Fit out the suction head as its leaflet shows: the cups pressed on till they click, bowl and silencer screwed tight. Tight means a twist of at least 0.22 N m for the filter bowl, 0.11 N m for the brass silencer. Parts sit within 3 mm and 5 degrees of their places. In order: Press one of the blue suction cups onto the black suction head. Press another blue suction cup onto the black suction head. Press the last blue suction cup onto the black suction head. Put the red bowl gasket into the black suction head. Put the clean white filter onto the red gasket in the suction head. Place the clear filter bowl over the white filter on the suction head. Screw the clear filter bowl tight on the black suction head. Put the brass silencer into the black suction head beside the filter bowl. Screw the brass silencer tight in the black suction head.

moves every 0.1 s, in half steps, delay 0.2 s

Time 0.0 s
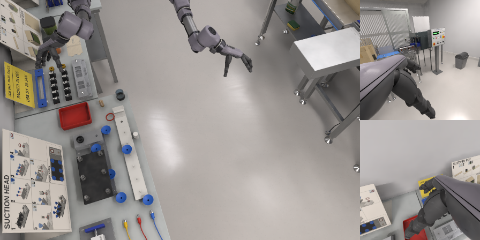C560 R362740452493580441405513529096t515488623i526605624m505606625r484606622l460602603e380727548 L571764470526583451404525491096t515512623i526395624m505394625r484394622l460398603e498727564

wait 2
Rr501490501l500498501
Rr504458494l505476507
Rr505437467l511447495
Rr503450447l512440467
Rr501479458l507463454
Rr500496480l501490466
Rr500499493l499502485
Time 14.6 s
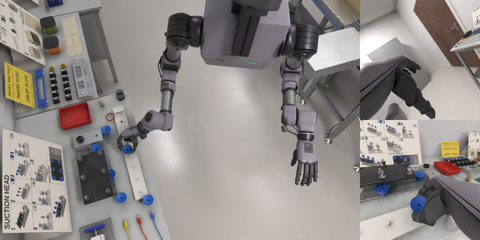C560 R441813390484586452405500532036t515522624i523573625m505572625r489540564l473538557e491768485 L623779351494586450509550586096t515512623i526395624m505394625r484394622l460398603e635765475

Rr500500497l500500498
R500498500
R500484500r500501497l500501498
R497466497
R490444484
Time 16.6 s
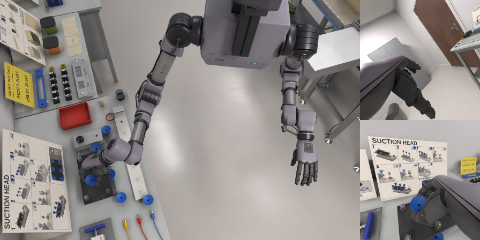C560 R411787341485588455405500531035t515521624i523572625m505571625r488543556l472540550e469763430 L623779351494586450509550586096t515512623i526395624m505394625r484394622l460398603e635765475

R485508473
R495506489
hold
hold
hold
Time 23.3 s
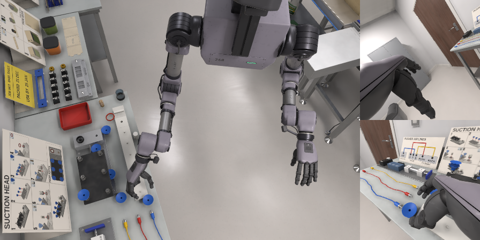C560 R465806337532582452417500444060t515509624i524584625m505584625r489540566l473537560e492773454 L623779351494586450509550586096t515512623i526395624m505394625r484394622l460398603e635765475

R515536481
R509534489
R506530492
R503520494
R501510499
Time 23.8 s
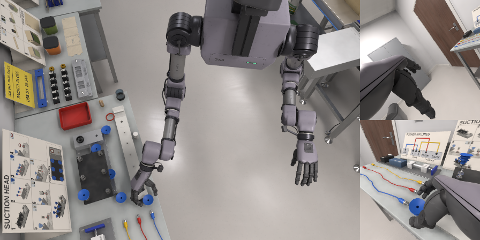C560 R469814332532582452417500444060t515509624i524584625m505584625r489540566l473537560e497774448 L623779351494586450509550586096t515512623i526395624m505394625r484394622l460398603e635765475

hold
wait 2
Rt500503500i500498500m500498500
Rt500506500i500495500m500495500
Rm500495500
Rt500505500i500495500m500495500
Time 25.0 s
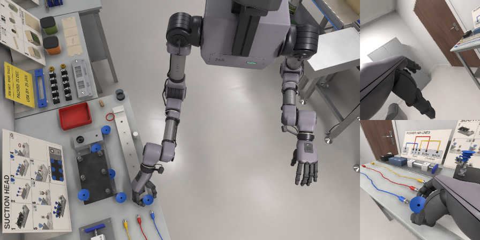C560 R469816332532582452417500444042t515517624i523575625m505575625r489540566l473537560e498774447 L623779351494586450509550586096t515512623i526395624m505394625r484394622l460398603e635765475

Ri500501500m500495500
Rt501511498i500495499m500496498r500500499l500500499
Rt502524495i499489498m500492497r500500497l500500497
Rt501521496i499491498m500494497
Rt501520496i499490498m500492497r500500497l500500497
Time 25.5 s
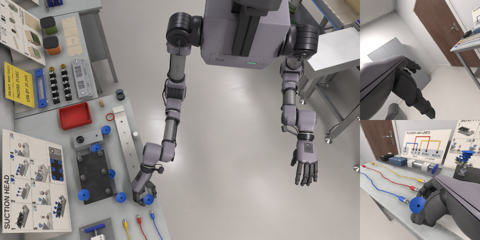C560 R469816332532582452417500444038t515519624i523572625m505570625r489540566l473537559e498774447 L623779351494586450509550586096t515512623i526395624m505394625r484394622l460398603e635765475

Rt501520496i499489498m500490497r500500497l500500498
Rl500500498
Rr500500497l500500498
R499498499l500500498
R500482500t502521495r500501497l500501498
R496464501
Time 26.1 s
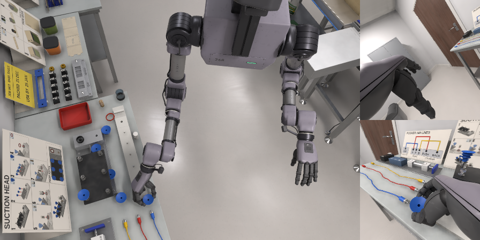C560 R469816332532582452417500444036t515520624i523572625m505571625r489540560l473537554e498774447 L623779351494586450509550586096t515512623i526395624m505394625r484394622l460398603e635765475

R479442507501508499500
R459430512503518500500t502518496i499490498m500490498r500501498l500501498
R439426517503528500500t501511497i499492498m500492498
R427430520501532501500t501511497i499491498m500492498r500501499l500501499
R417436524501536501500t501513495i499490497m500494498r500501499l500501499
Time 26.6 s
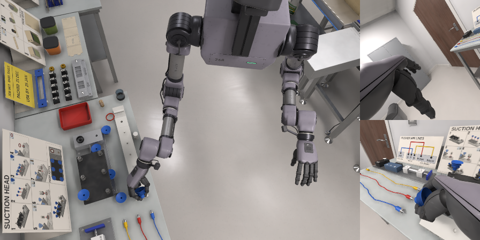C560 R463804333528582451413500451004t516541620i522561623m505559622r488542557l473539552e495773448 L623779351494586450509550586096t515512623i526395624m505394625r484394622l460398603e635765475

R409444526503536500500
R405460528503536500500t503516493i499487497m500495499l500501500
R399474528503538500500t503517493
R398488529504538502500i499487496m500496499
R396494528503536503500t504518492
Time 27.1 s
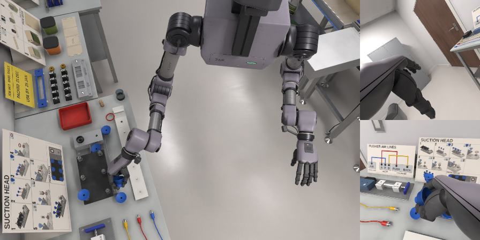C560 R440790340511583446402501481000t515541620i522560624m505550620r488543555l472540551e481771448 L623779351494586450509550586096t515512623i526395624m505394625r484394622l460398603e635764475

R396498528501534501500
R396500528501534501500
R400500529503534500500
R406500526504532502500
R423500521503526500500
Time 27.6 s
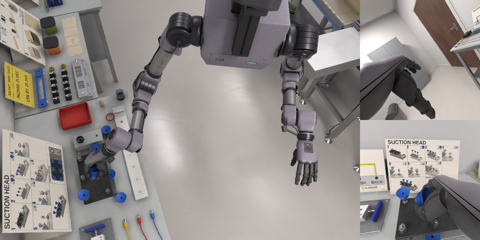C560 R413789347494584446401501512000t515541620i522559624m505549620r488543555l472540551e464764448 L623779351494586450509550586096t515512623i526395624m505394625r484394622l460398603e635764475

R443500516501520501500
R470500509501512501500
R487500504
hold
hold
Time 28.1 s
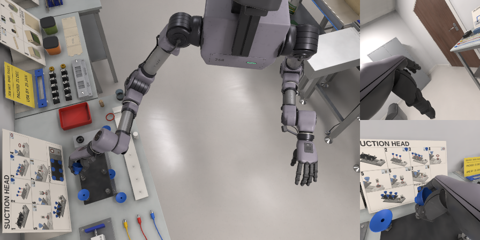C560 R397789352485585450405500530000t515540620i522559624m505549620r488543555l472540551e456759446 L623779351494586450509550586096t515512623i526395624m505394625r484394622l460398603e635765475

hold
R508500509506498500500
R515498522513494502500
R526498536520488503500
R533500546524482502500
R537500553530480502500
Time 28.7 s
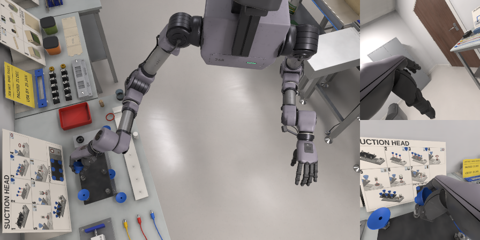C560 R399789354485587453404498528000t515540620i522559624m505549620r488543555l472540551e455760447 L623779351494586450509550586096t515512623i526395624m505394625r484394622l460398603e635765475

R540498556531480503500
R541498557532478502500t504520491
R541500557532478502500
R538502555532478502500
R539506552532480502500
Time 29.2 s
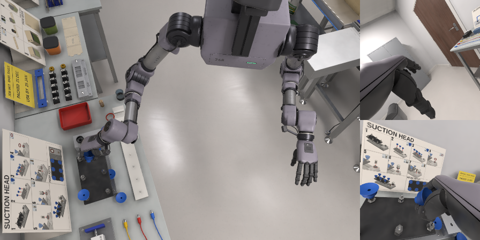C560 R409789368488596474401491510000t515541620i522559624m505549620r488543555l472540551e454759458 L623779351494586450509550586096t515512623i526395624m505394625r484394622l460398603e635765475

R537512547532480502500
R534516545532480502500
R530522537531478503500
R526528533531478503500
R522536526532480502500
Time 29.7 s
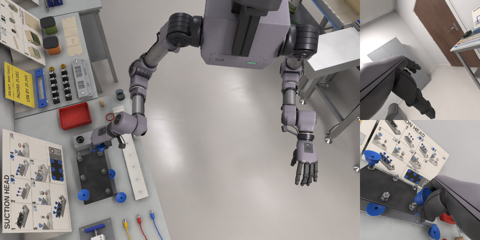C560 R418791382489599500401489488000t515541620i522559624m505549620r488543555l472540551e458760466 L623779351494587450509550586096t515512623i526395624m505394625r484394622l460398603e635765475

R519542520532480502500
R517552514532480502500
R514558512531480503500
R507560507528480503500
R506560503527480502500
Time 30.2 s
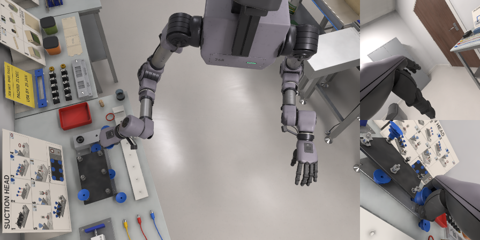C560 R424801390484595525406493467000t515541620i522559624m505549620r488543555l472540551e468766466 L623779351494586450509550586096t515512623i526395624m505394625r484394622l460398603e635765475

R503552500523484503500
R503542497516490502500
R500530500508494500500
R500522500
R500520500
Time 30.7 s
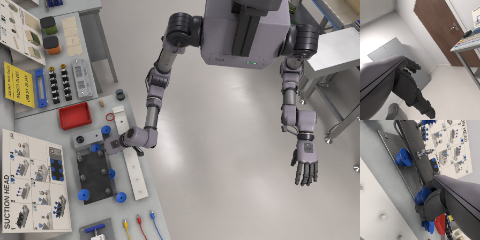C560 R425815391477587543412500453000t515541620i522559624m505549620r488543555l472540551e477770461 L623779351494586450509550586096t515512623i526395624m505394625r484394622l460398603e635765475

R500518500
R499516499
R499514499
R500510500
hold
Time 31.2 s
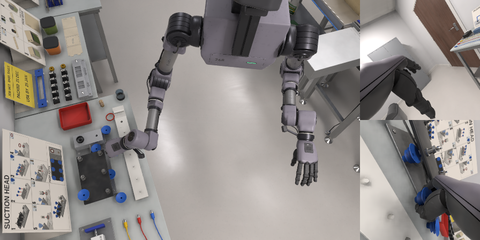C560 R425820391476587544412500452000t515541620i522559623m505549620r488543555l472540551e479770460 L623779351494586450509550586096t515512623i526395624m505394625r484394622l460398603e635765475

Rt505520491i499489497
hold
R500500500501500501500t504515494i499492498
Rt501505498i500497499m500499500
Rt499500500i500500499m500501500
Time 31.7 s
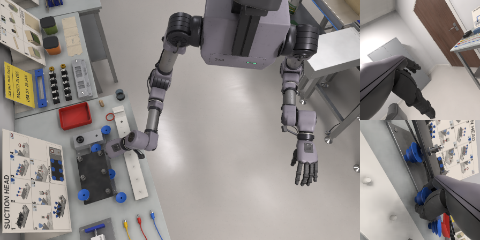C560 R425821391476587544412500452000t516541620i522559624m505548620r488543555l472540551e479771460 L623779351494586450509550586096t515512623i526395624m505394625r484394622l460398603e635765475

Rt499500500
Rt499500500i500501500m500502500
Rm500502500
Rt500498499i500503500m500504500
Rt500491501i501509501m500511503r500499503l500499502
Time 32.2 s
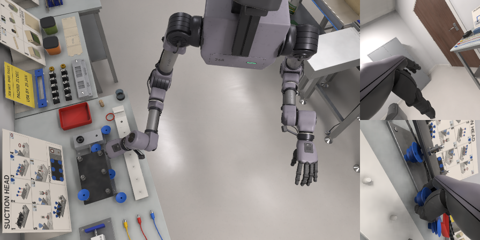C560 R425821391476586544412500452002t515538621i522561623m505549620r488543555l472540551e479771460 L623779351494586450509550586096t515512623i526395624m505394625r484394622l460398603e635765475

Rt500483502i501515501m500519504r500498506l500499504
Rt500484503i502518502m500519505r500498507l500499504
Rt500490502i502518502m500519504r500498506l500499505
Ri502518502m500518503r500499504l500499504
Rt500495501i502519502m500518502r500500503l500499503
